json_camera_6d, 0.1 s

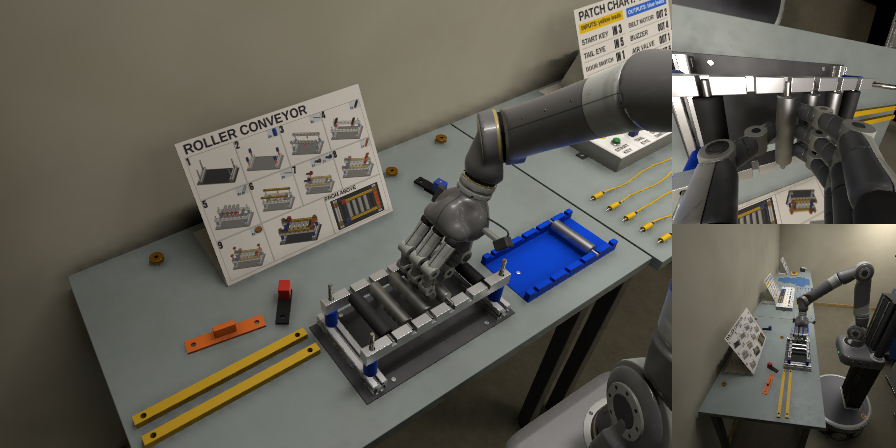R 169 94 969, -32 82 47, -78 6 -62, 20, tips 0 -21 175, 30 22 177, 0 22 177, -30 23 178. Base. Camera 1635, -1 -74 -67
{"arm": {"position": [0.169, 0.094, 0.969], "rotation": [0.539, 0.564, -0.626, -0.781, 0.056, -0.622], "gripper": 0.020, "thumb": [0.000, -0.021, 0.175], "index": [0.030, 0.022, 0.177], "middle": [0.000, 0.022, 0.177], "ring": [-0.030, 0.023, 0.178]}, "base": [0.000, 0.000, 0.000]}

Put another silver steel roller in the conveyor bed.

{"arm": {"position": [0.169, 0.098, 0.972], "rotation": [0.539, 0.564, -0.625, -0.781, 0.057, -0.622], "gripper": 0.005, "thumb": [0.000, -0.006, 0.169], "index": [0.030, 0.015, 0.175], "middle": [0.000, 0.014, 0.175], "ring": [-0.030, 0.014, 0.175]}, "base": [0.000, 0.000, 0.000]}
